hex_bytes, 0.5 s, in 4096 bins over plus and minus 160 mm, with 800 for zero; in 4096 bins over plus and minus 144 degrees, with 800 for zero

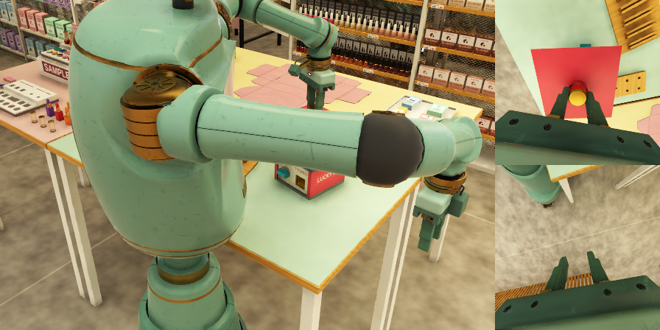R 343 608 735, 0 100 0, 65 0 76, 37. L 186 589 1273, 0 100 0, -42 0 91, 31. Base. Camera 831, 0 52 85, 100 0 0

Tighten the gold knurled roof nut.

800800800800800800AAE7FB80380F800800B65FF2800800800
